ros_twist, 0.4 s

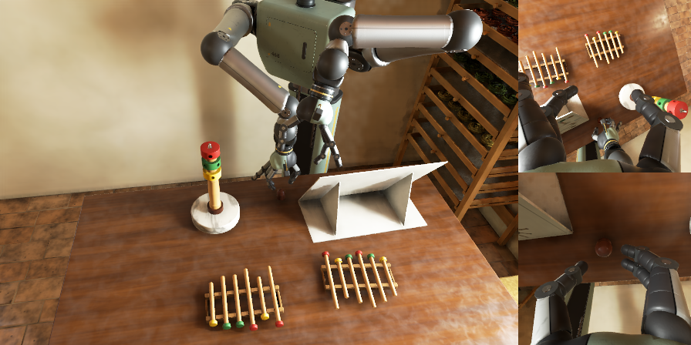R 364 147 76, 0 0 -100, 70 -71 0, 50, tips 0 -35 145, 23 32 146, 0 33 147, -23 98 133. L 536 295 403, 50 0 -87, 33 -92 19, 81, tips 0 51 145, 23 -102 129, 0 -48 146, -23 -103 129. Base. Camera 1223 644 1036, -60 -42 -68, -59 81 2

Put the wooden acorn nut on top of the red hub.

right_twist: {linear: {x: 0.001, y: -0.001, z: -0.096}, angular: {x: 0.00, y: 0.00, z: 0.00}}
right_gripper: {position: 0.035}
right_thumb: {thumb_x: 0.000, thumb_y: 0.013, thumb_z: -0.002}
right_index: {index_x: 0.000, index_y: -0.008, index_z: -0.001}
right_middle: {middle_x: 0.000, middle_y: -0.009, middle_z: -0.001}
right_ring: {ring_x: 0.000, ring_y: -0.001, ring_z: 0.003}
left_twist: {linear: {x: 0.001, y: 0.000, z: 0.000}, angular: {x: 0.00, y: 0.00, z: 0.00}}
left_gripper: {position: 0.081}
left_thumb: {thumb_x: 0.000, thumb_y: 0.000, thumb_z: 0.000}
left_index: {index_x: 0.000, index_y: 0.000, index_z: 0.000}
left_middle: {middle_x: 0.000, middle_y: 0.000, middle_z: 0.000}
left_ring: {ring_x: 0.000, ring_y: 0.000, ring_z: 0.000}
cmd_vel: {linear: {x: 0.000, y: 0.000}, angular: {z: 0.000}}
